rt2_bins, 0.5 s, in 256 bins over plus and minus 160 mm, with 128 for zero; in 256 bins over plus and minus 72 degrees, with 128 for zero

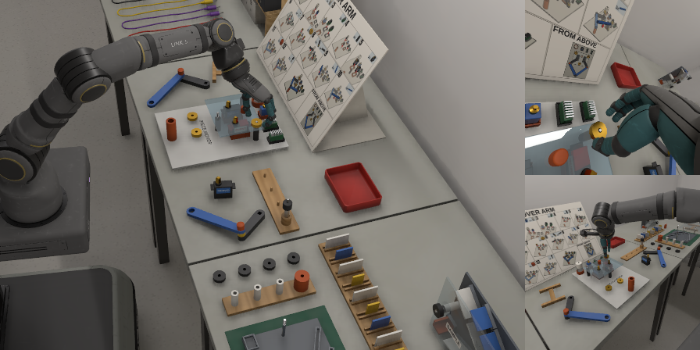R 583 66 79, 0 1 -100, 75 -67 0, 36, tips 13 15 104, 18 63 105, 3 64 106. Camera 353 -1159 1134, 14 69 -71, 99 -16 4

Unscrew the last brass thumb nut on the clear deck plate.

0 128 128 120 128 128 109 140 128 128 128 128 128 128 128 128 128
